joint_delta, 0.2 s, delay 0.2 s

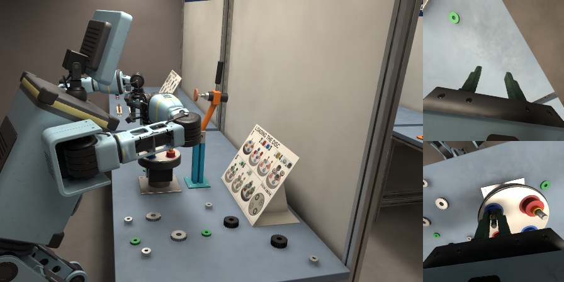R joints 125 7 -86 98 -82 94 -69, 415 46 177, 0 0 -100, 32 95 0, 17. L joints 131 63 -93 90 -84 98 -135, 526 423 193, 0 0 -100, -30 95 0, 52. Torso joints 388. Base. Camera -208 -1250 719, 55 77 -32, 82 -56 6

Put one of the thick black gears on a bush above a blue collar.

R501500501500501501500516
